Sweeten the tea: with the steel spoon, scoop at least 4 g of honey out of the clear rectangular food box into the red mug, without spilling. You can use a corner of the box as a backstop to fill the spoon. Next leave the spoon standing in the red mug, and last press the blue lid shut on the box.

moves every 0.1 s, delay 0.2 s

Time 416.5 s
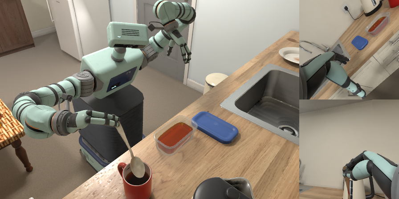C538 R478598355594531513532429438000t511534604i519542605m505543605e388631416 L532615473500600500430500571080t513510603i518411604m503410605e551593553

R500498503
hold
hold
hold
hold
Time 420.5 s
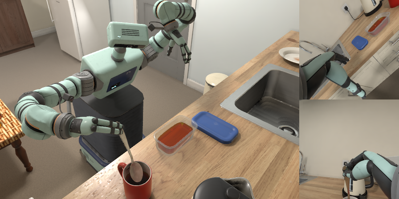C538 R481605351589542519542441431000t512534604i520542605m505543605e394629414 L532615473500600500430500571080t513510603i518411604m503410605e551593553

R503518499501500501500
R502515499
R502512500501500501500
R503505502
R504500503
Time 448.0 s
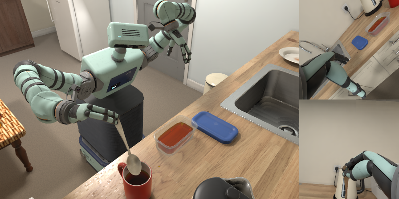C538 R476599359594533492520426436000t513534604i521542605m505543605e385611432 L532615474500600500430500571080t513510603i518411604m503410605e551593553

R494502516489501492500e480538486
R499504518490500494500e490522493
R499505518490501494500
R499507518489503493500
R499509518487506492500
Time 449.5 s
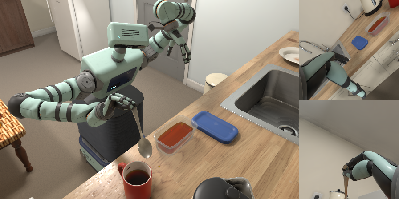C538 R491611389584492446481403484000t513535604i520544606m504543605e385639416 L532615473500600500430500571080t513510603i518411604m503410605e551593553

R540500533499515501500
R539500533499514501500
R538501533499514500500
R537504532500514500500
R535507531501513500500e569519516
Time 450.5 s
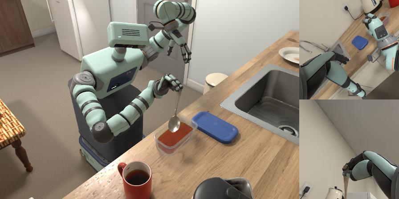C538 R531620420545495411475403493000t513535604i520544606m504543605e458668417 L532615474500600500430500571080t513510603i518411604m503410605e551593553

R506504508500503500500e511506510
Re504502503
R499499501t502526487
hold
hold
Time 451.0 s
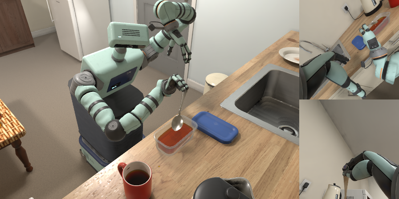C538 R533622423541496409475403493000t513535604i520544606m504543605e464671422 L532615474500600500430500571080t513510603i518411604m503410605e551593553

hold
R498498500
R498498499
hold
hold
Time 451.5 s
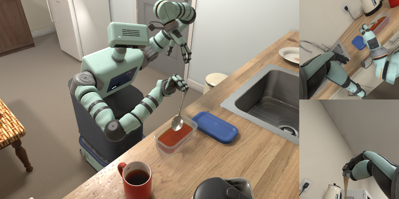C538 R533622423541496409475403493000t513535604i520544606m504543605e464671421 L532615474500600500430500571080t513510603i518411604m503410605e551593553

hold
hold
hold
R495502495503499500500
R492507490506498501500
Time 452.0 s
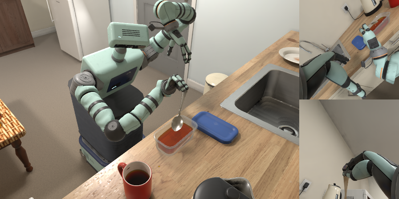C538 R533622422541496409475403493000t513535604i520544606m504543605e464671421 L532615474500600500430500571080t513510603i518411604m503410605e551593553

R493508489505499501500
R494507491503500500500t501526486i494481490
R495507492501500500500
R496507493
R497507494499500500500
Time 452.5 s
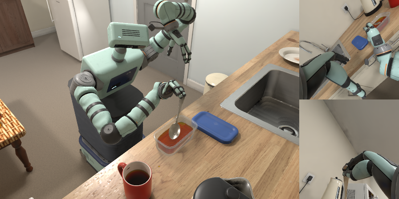C538 R530627416543502410476404486000t513535604i521543606m504543605e459674419 L532615474500600500430500571080t513510603i518411604m503410605e551593553

R497507493e491498494
R496506493499500501500e490498494
R496506493e491500495
R497507493499500500500
R498507494498500501500
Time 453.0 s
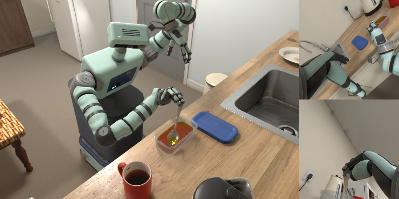C538 R528632412543501410477404487000t513535604i521543606m504543605e454674416 L532615474500600500430500571080t513510603i518411604m503410605e551593553

R499507498495500502500
R500508503492500502500
R501508506491500503500
R501507506491500503500
R501507506492500503500
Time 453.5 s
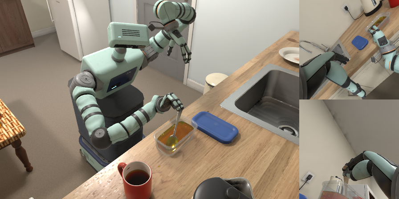C538 R529637412543492410481402499000t512535604i521543605m504543605e450676415 L532615474500600500430500571080t513510603i518411604m503410605e551593553

R501507506493500502500
R500503503496500501500
R499500501
hold
hold
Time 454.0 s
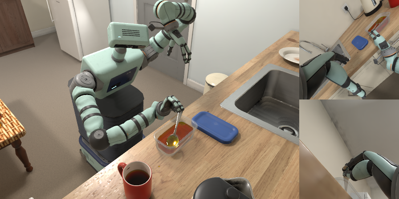C538 R529639414544486411484402507000t512535604i521543605m504543606e448677414 L532615474500600500430500571080t513510603i518411604m503410605e551593553

hold
R499498501
hold
hold
hold
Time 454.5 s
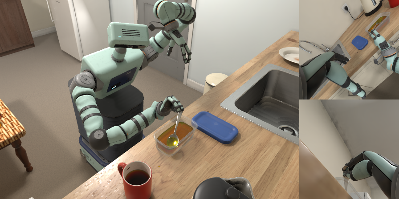C538 R529639414544486411484402507000t512535604i521542605m504543606e448677414 L532615474500600500430500571080t513510603i518411604m503410605e551593553

hold
hold
R499497501501500500500
R499495502503500499500
R499495502504500498500
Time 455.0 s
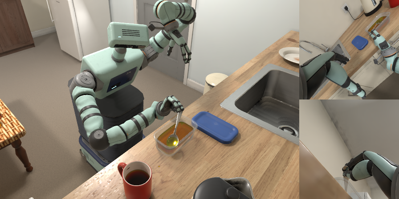C538 R529639414544487411484402506000t512535604i521542605m504543605e449677414 L532615474500600500430500571080t513510603i518411604m503410605e551593553

R499496502503500499500
R499497501
Ri494481490m500487492
R499498501500500499500
hold
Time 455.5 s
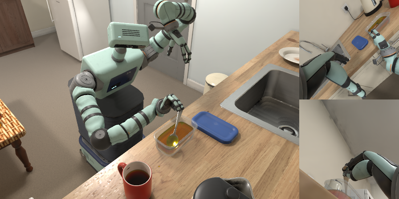C538 R529638414544490410482402502000t512535604i520542605m504543605e450677415 L532615474500600500430500571080t513510603i518411604m503410605e551593553

R499498501500500500500
hold
hold
hold
hold
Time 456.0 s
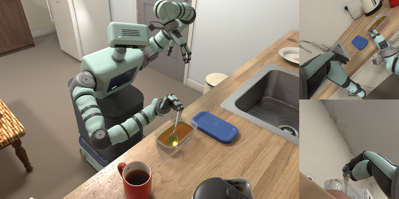C538 R529638414544491410482402502000t512535604i520542605m505543605e450677415 L532615474500600500430500571080t513510603i518411604m503410605e551593553

hold
R499500501497500501500
R499501501493500502500
R499502501492500503500
R499502501492500503500e493493495
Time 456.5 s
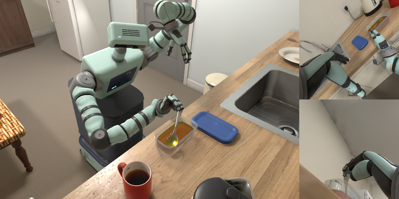C538 R529639414544487411483402507000t512535604i520542605m505543605e449677414 L532615474500600500430500571080t513510603i518411604m503410605e551593553

R499501501491500503500
R499501500491500503500
R499502500491500503500
R500502501491500503500t504526487
R499499501491500503500
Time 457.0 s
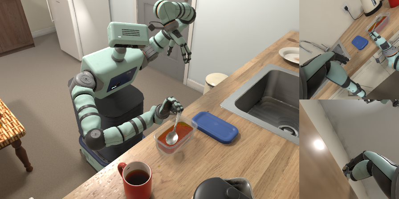C538 R529640414545475414489403523000t512535604i520542605m505543605e445674412 L532615474500600500430500571080t513510603i518411604m503410605e551593553

R499496501492500502500
R499491501495500501500
R499486501
R499484501
R499486501
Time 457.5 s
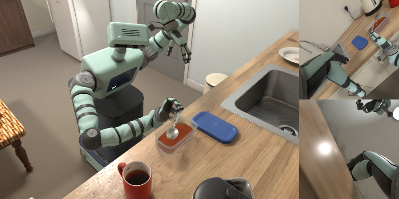C538 R529637414546467417493406533000t512534604i520542605m505543605e442671410 L532615474500600500430500571080t513510603i518411604m503410605e551593553

R499491501
hold
hold
hold
hold
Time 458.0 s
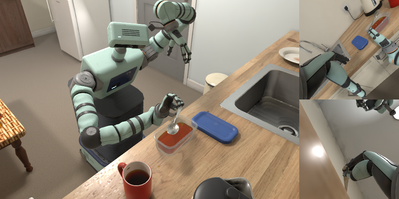C538 R529634414546467417493406533000t512534604i520542605m505543605e442669410 L532615474500600500430500571080t513510603i518411604m503410605e551593553

hold
hold
hold
hold
hold
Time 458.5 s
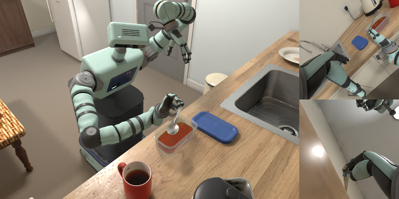C538 R529634414546467417493406533000t512534604i520542605m505543605e442669410 L532615474500600500430500571080t513510603i518411604m503410605e551593553

R500495502504500499500e506498501
R500492504509500497500e512500504
R501489506513500496500
R502487507515500495500
R502488507515501494500
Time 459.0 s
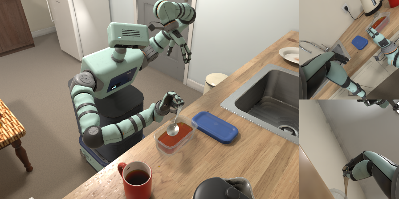C538 R530631415545476414489403521000t512534604i520542605m505543605e447670412 L532615474500600500430500571080t513510603i518411604m503410605e551593553

R502489507515501494500
R502488507515500494500
R501488507515500495500
R500489505515501495500e520501514
R499491503514501495500e517500512
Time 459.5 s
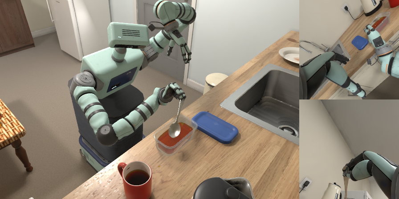C538 R531626418542500409477403489000t512534604i519542605m505543605e459673419 L532615474500600500430500571080t513510603i518411604m503410605e551593553

R498499498509500497500
R497506493
R496508491
R495508491
R495509492499500500500
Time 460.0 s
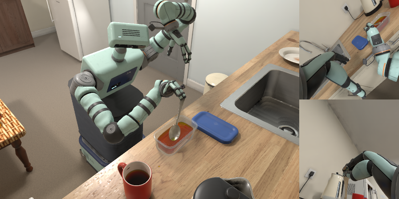C538 R530628416542509410473406478000t512534604i519542605m505543605e461675421 L532615474500600500430500571080t513510603i518411604m503410605e551593553

R496510492498501500500
R497509493497501501500
R498509496496500502500
R499509501493500502500
R501508505491500502500
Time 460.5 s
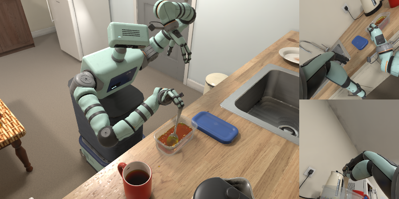C538 R529634412542504409475405484000t512534604i519542605m505543605e456677418 L532615474500600500430500571080t513510603i518411604m503410605e551593553

R501507506491500503500
R501506506492500503500e495498497
R500503504
hold
hold
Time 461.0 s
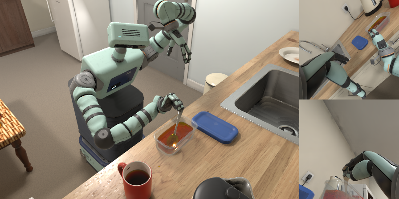C538 R530638414542494409479402496000t512534604i519542605m505543605e453678417 L532615474500600500430500571080t513510603i518411604m503410605e551593553

Rt505526486i495482490
hold
hold
hold
R499499501499500500500
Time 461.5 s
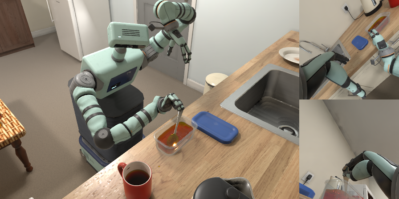C538 R530638414542495409479402496000t512534604i520542605m505543605e453678417 L532615474500600500430500571080t513510603i518411604m503410605e551593553

hold
R499498501
hold
hold
hold
